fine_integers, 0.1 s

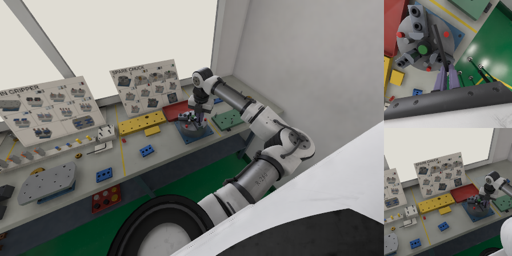R 649 -277 1001, 0 0 -100, -74 -68 0, 7. Base. Head -26 49. Camera 241 -34 1469, 60 -29 -75, -44 -90 0
64886,-27658,100135,-28756,12598,50,726,0,0,0,-4504,8485

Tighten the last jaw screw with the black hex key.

64878,-27664,100087,-30832,5964,53,28,-3,-3,1,-4501,8485
